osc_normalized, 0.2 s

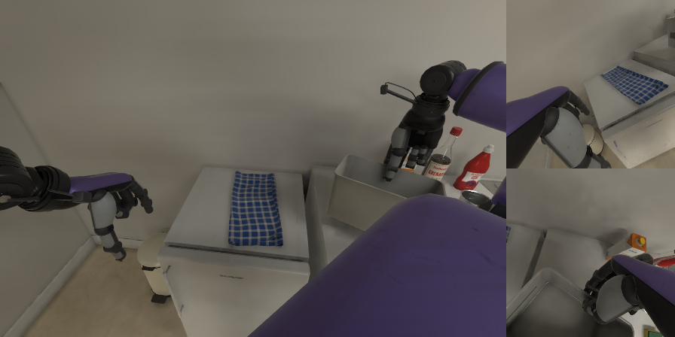R 332 -854 241, -16 51 -85, 26 -80 -53, 1, tips 27 72 214, 41 99 218, 11 99 217, -18 75 98, -39 73 89. L 673 -64 206, -11 -13 -98, -74 67 0, 96, tips 26 2 218, 26 -165 220, 11 -76 130, -17 -71 115, -37 -68 104. Head -38 34. Camera 112 -55 725, 65 -51 -57, -61 -79 1

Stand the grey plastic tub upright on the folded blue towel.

[0.043, 0.056, 0.027, -0.043, -0.007, -0.052, 1.00, 0.000, 0.000, 0.000, 0.000, 0.000, 0.000, 0.000, 0.000, 0.000, 0.000, 0.000, 0.000, 0.000, 0.000, 0.000, 0.000, 0.000, 0.000, 0.000, 0.000, 0.000, -0.14, 0.000, 0.000, 0.000, 0.000, 0.000, 0.000, 0.000, 0.000, 0.000, 0.000, 0.000, 0.000, 0.000, 0.000, 0.000, 0.000, 0.000]
